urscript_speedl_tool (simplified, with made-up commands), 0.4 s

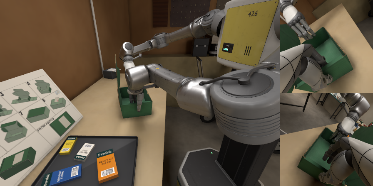R -54 320 799, 0 100 -1, 17 -1 -99, 35, tips 14 24 134, 25 74 135, 6 75 135, -11 74 132. L -25 366 593, -1 100 0, 18 1 -98, 3, tips 16 -35 132, 25 -54 135, 5 -55 134, -12 -56 130. Camera 1263, -2 43 90, 100 4 0

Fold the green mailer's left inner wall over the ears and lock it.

right: speedl(in_tool([0.038, 0.009, -0.070, -0.33, 0.00, -0.01]), a=5)
right: rq_move(146)
right: set_thumb([0.000, -0.001, 0.000])
right: set_index([0.000, 0.005, 0.001])
right: set_middle([0.000, 0.006, 0.000])
right: set_ring([0.000, 0.011, 0.000])
left: speedl(in_tool([-0.001, 0.000, 0.001, 0.00, 0.00, 0.00]), a=5)
left: rq_move(254)
left: set_thumb([0.002, -0.001, -0.002])
left: set_index([0.000, 0.000, 0.000])
left: set_middle([0.000, 0.000, 0.000])
left: set_ring([0.002, 0.002, -0.001])
